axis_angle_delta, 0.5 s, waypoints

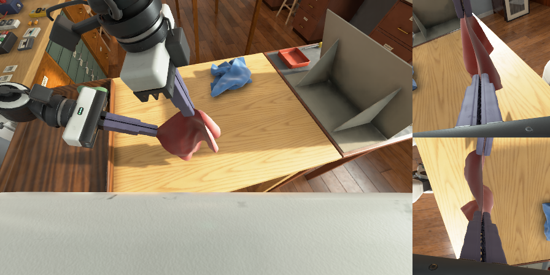R 363 41 242, 11 -22 -97, 99 0 11, 3. L 361 144 157, 4 -89 -46, -99 1 -11, 2. Base. Head 0 60. Camera 137 0 508, 50 0 -87, 0 -100 0

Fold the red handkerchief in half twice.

right position: -1.8 0.0 -0.2; rotation: -0.32 0.95 -0.08 3.0; gripper: 0.0
left position: -1.6 0.0 -0.8; rotation: -0.39 0.92 -0.10 3.0; gripper: 0.0
base: 0.0 0.0 0.0
